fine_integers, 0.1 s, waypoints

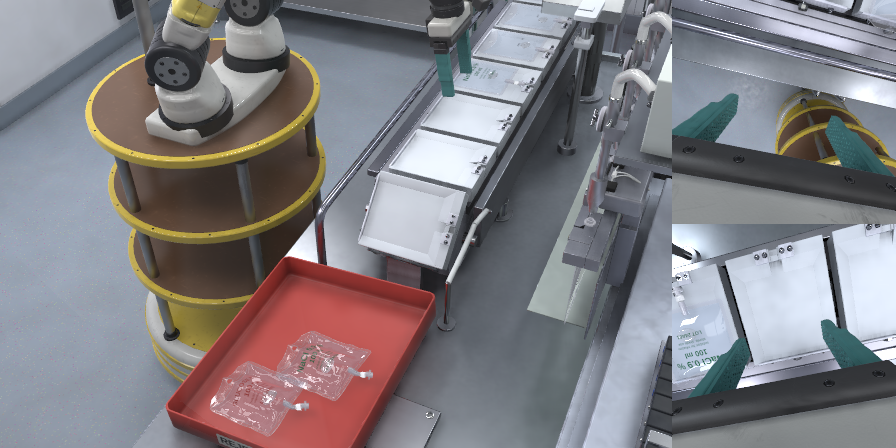R 647 31 255, 17 0 -98, -1 -100 0, 90. L 448 343 308, 0 0 -100, 0 -100 0, 110. Camera 1103 -1305 1071, -38 66 -65, 89 46 -6
64698,3116,25535,31269,-90,2730,9021,44789,34302,30772,-31412,8,26,11000

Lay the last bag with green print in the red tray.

65056,8788,25625,31223,-112,3323,9021,44794,34211,30796,-31415,7,16,11000
